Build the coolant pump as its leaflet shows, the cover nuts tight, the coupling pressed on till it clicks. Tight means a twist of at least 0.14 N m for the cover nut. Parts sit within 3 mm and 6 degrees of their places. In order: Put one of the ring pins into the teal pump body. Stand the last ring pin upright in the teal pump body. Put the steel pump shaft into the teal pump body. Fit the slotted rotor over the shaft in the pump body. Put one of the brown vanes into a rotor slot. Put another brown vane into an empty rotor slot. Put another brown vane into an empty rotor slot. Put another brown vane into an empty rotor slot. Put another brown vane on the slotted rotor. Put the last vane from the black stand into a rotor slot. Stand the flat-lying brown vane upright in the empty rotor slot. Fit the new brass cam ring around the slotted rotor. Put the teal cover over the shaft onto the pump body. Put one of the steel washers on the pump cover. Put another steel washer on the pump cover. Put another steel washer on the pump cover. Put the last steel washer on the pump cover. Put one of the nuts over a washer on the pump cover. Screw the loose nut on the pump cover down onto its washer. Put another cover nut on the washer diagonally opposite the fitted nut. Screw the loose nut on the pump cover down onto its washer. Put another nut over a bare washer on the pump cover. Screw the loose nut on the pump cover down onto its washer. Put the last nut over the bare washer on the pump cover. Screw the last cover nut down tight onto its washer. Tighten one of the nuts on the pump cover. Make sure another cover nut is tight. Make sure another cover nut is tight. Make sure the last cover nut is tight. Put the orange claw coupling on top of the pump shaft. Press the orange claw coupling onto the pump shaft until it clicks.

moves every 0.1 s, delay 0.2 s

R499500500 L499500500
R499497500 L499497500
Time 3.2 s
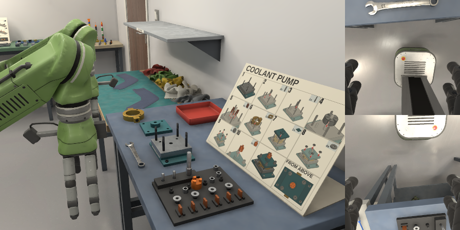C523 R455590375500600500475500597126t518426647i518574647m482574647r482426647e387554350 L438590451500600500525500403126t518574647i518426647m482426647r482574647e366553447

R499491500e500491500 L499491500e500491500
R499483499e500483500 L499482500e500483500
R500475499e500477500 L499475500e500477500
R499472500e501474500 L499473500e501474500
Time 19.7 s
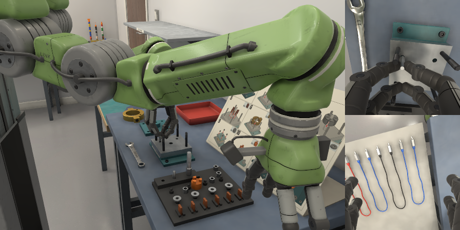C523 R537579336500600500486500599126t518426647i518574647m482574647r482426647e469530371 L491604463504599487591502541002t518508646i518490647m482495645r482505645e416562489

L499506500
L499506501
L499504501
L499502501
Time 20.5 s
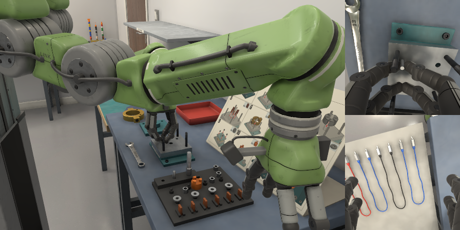C523 R537579336500600500486500599126t518426647i518574647m482574647r482426647e469530371 L491608463504599487591502541002t518508646i518490647m482495645r482505645e415563489

R500499503 Lt500499500i500501500m500501500r500499500
Lt500501500i500499500m500499500r500501500
L499500501t500501500i500498500m500499500r500501500
Lt500502499i500498499m500498499r500502499
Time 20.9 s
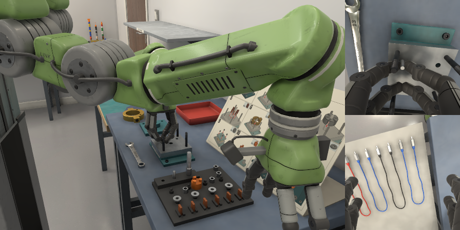C523 R537579336500600500486500599126t518426647i518574647m482574647r482426647e470530371 L491608463504599487591502541004t518509647i518489647m482494646r482506646e415563489

L498498501t500502499i500498499m500498499r500502499
L499487500500502500500t500508499i500492499m500491500r500509500
L500475496500505499500t500510500i500491500m500488501r500512501
L502471480500513499500m500489501r500511501
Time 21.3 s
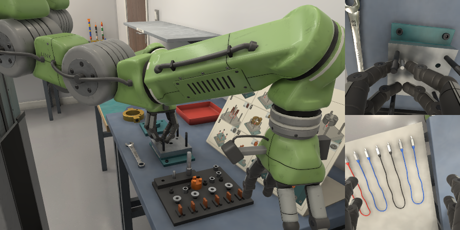C523 R537579336500600500486500599126t518426647i518574647m482574647r482426647e469530371 L490608463504599487591502541009t518512646i518487646m482492645r482508645e416563489

L505474463500521500500m500493501r500507501
L508481446500527500500i500499500
L509489437500530500500
L510495434500531499500m500499500r500501500
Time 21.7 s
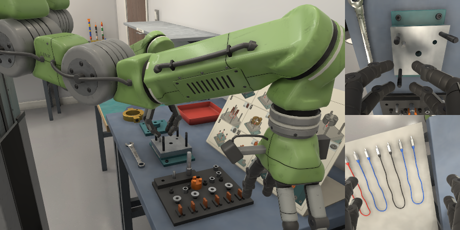C523 R537579336500600500486500599126t518426647i518574647m482574647r482426647e470530371 L492597452502599487598501520027t518521646i518479647m482480646r482520646e425560485

L509498435499530499500
L507506442499528499500
L506514454499524499500
L503524474498515499500
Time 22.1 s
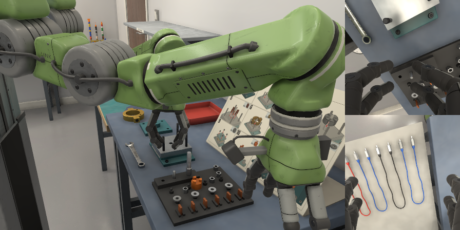C523 R537579336500600500486500599126t518426647i518574647m482574647r482426647e469530371 L496595425496599488597501477027t518521646i518479646m482479646r482521646e439556473

L500528491498507500500
L499520500
L499508502
hold
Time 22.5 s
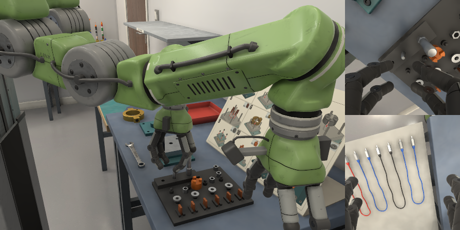C523 R537579336500600500486500599126t518426647i518574647m482574647r482426647e469530371 L497605415493599489591501458027t518521646i518479646m482479646r482521646e441556469

hold
L499506501t500498500i500503500m500502500r500498500
L499512501t500495500i500505500m500504500r500496500
L499511501m500504500r500496500
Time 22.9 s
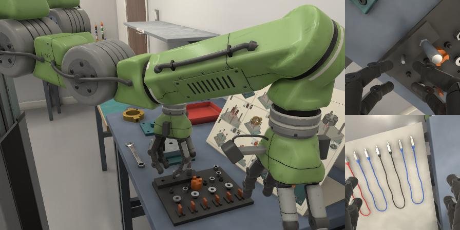C523 R537579336500600500486500599126t518426647i518574647m482574647r482426647e469530371 L498606415494599488591500458027t518521646i518479646m482479646r482521646e441556470

L499506501t500495500i500505500m500504500r500496500
L499503502t500495500i500505500m500504500r500496500
Li500505500m500504500r500496500
Lt500495500i500505500m500504500r500496500
